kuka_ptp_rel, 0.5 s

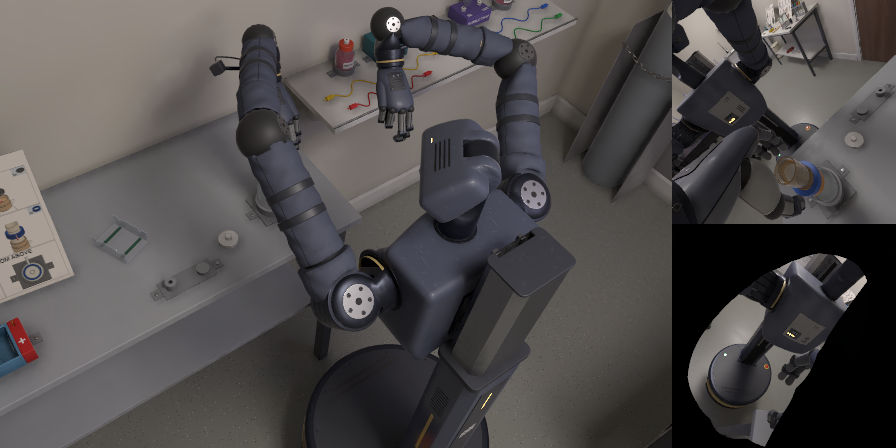R joints 118 37 -90 95 -28 106 92, 370 -130 1063, 0 0 -100, -94 34 0, 44, tips 15 18 125, 23 76 125, 6 76 125, -10 40 66, -21 39 60. L joints 129 4 -138 58 161 -115 -155, 505 112 1019, 1 0 -100, 99 -16 1, 68, tips 16 -6 124, 21 -88 125, 4 -89 126, -13 -89 121, -28 -88 109. Torso joints 549. Base. Camera -382 665 2063, 47 -41 -78, -58 -81 8

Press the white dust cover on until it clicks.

R: PTP_REL {A1 0.01, A2 0.14, A3 0.02, A4 0.07, A5 0.01, A6 0.04, A7 -0.03}
R: GRIP(43.6)
L: PTP_REL {A1 1.99, A2 24.85, A3 16.05, A4 24.28, A5 -0.74, A6 19.92, A7 50.12}
L: GRIP(66.7)
L: SET_thumb({thumb_x -1.1, thumb_y 0.0, thumb_z 0.0})
L: SET_little({little_x -0.3, little_y -1.9, little_z -0.1})
